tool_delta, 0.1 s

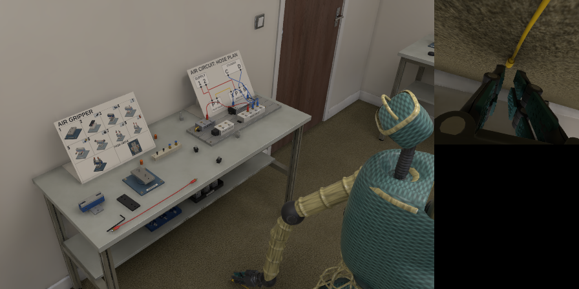R 119 1977 1489, -71 55 45, -53 0 -84, 17. Base. Camera 2029, 0 57 82, 100 0 0

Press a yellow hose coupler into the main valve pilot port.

R510499510500500500497 B500500500
